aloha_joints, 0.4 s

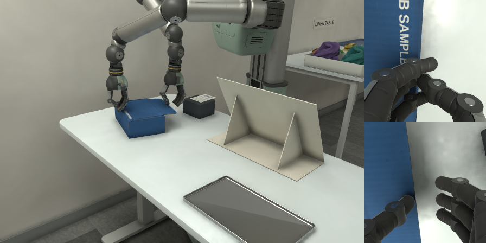R joints 101 10 -123 124 -59 -12 15, 358 -42 844, 7 1 -100, -100 -6 -7, 25, tips 0 -22 144, 23 21 147, 0 21 147, -23 21 147. L joints 95 -9 -128 55 -59 25 -17, 611 -28 849, 0 0 -100, 100 6 0, 0, tips 0 -1 141, 23 4 143, 0 -11 149, -23 2 143. Torso joints 742. Base. Camera 822 1363 1361, -32 -87 -38, -94 34 2
[1.665, -0.162, -2.236, 0.968, -1.034, 0.443, -0.293, 0.00, 0.000, -0.001, 0.141, 0.023, 0.004, 0.143, 0.000, -0.011, 0.149, -0.023, 0.002, 0.143, 1.755, 0.170, -2.142, 2.163, -1.036, -0.207, 0.269, 0.20, 0.000, -0.022, 0.144, 0.023, 0.021, 0.147, 0.000, 0.021, 0.147, -0.023, 0.021, 0.147, 0.742, 0.000, 0.000, 0.000]

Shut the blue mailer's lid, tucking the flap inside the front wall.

[1.655, -0.163, -2.240, 0.966, -1.028, 0.436, -0.292, 0.00, 0.000, -0.006, 0.139, 0.023, 0.002, 0.144, 0.000, 0.003, 0.143, -0.023, 0.000, 0.144, 1.713, 0.127, -2.198, 2.158, -1.021, -0.340, 0.300, 0.20, 0.000, -0.023, 0.144, 0.023, 0.021, 0.146, 0.000, 0.021, 0.147, -0.023, 0.021, 0.147, 0.742, 0.000, 0.000, 0.000]
